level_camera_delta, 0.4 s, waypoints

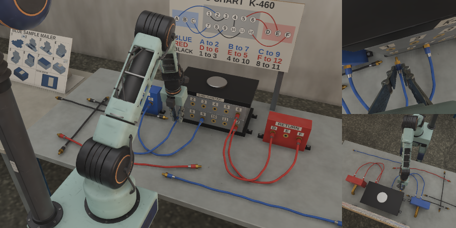R 28 867 1113, 10 96 25, 93 0 -37, 18. Base. Camera 1782, 0 61 80, 100 0 0

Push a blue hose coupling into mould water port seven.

R506501515498499501482 B500500500
